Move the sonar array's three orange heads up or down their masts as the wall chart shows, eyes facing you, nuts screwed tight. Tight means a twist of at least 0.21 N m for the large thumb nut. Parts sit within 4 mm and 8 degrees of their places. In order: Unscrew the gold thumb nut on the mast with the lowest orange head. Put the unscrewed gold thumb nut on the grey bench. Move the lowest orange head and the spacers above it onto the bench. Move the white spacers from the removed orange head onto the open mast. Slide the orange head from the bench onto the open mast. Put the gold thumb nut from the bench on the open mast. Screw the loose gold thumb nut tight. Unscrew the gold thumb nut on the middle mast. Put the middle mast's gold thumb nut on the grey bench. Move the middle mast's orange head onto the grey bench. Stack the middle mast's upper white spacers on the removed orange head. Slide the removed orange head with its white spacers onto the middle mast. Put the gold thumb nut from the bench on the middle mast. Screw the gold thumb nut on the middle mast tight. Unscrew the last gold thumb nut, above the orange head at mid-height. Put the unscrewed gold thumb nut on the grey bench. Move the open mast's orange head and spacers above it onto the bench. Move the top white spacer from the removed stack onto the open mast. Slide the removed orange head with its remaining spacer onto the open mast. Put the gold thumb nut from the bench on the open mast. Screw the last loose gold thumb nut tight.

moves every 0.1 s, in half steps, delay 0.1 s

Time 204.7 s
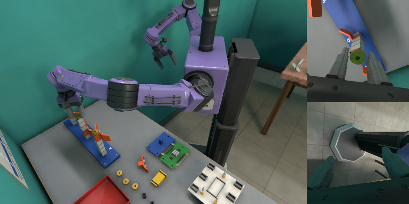C540 R519645510548587490580452465094e553575569 L403648404500600499401500488046e473583359

hold
L500498498
L500480498e500500498
L496460497500504500500
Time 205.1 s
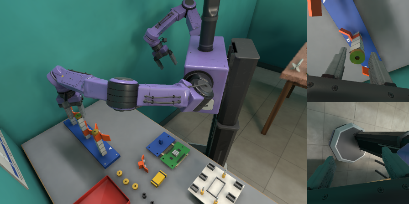C540 R519645510548587490580452465094e553575569 L403647404501600499401500488046e473583360

L488452488500532500500
L479460472500568500500
L470474454500602500500
L463486440500622500500e492534488
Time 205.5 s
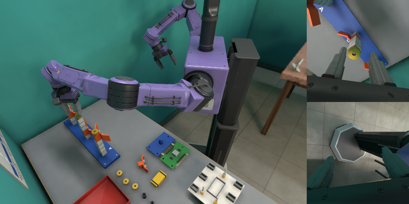C540 R519645510548587490580452465094e553575569 L401640401500600499401500512046e473582359

L460490433500632500500e489538492
L460494431500636500500e491538494
L460492433500636500500e489530506
L459490435500634500500e487530514
